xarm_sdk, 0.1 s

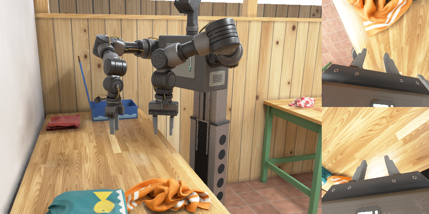R 524 -8 163, 0 0 -100, -74 -67 0, 51. L 462 266 212, 0 0 -100, 64 -77 0, 50. Base. Camera 1187 1131 590, -62 -75 -24, -77 64 0
right.set_servo_cartesian([524.3, -8.1, 163.2, 179.9, -0.3, -47.9])
right.set_gripper_position(395)
left.set_servo_cartesian([461.9, 266.4, 211.9, 179.9, 0.1, 40.0])
left.set_gripper_position(387)
base.move(0.0, 0.0, 0.0)

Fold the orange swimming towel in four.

right.set_servo_cartesian([525.3, -10.8, 163.1, 180.0, -0.2, -47.9])
left.set_servo_cartesian([463.9, 264.0, 211.7, 179.9, 0.2, 40.0])
base.move(-1.2, 0.0, 0.6)
